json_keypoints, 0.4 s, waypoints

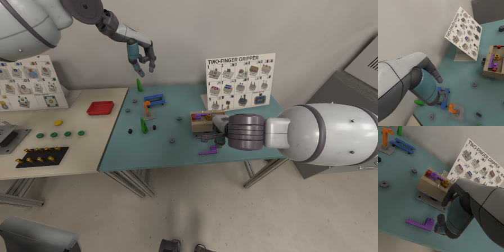R 536 -47 90, 5 0 -100, 98 18 5, 13, tips 24 35 133, 26 82 135, 9 55 93. L 678 286 299, 0 0 -100, -90 44 0, 14, tips 21 -34 153, 23 -82 154, 8 -55 93. Base. Head 11 51. Camera 202 14 561, 62 12 -77, 18 -98 0
{"right": {"points": [530.1, -47.9, 209.9, 519.7, -50.2, 89.2, 552.4, -44.4, 90.9], "thumb": [24.0, 34.8, 133.1], "index": [25.8, 82.2, 135.1], "middle": [8.9, 54.6, 92.9]}, "left": {"points": [677.5, 286.2, 419.1, 662.7, 293.7, 299.1, 693.0, 279.0, 299.2], "thumb": [21.3, -34.3, 152.7], "index": [23.1, -82.1, 154.5], "middle": [8.1, -54.5, 93.0]}, "base": [0.0, 0.0, 0.000], "head": [0.185, 0.885]}

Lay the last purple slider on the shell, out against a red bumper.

{"right": {"points": [525.9, -52.7, 135.3, 515.3, -54.2, 14.6, 547.9, -48.2, 16.2], "thumb": [24.1, 34.4, 133.3], "index": [25.8, 82.3, 135.1], "middle": [8.9, 54.7, 92.7]}, "left": {"points": [678.0, 286.4, 418.5, 663.2, 293.8, 298.5, 693.2, 279.2, 298.5], "thumb": [21.2, -34.1, 152.7], "index": [23.0, -81.3, 154.4], "middle": [8.0, -54.7, 93.1]}, "base": [0.1, 0.0, 0.000]}
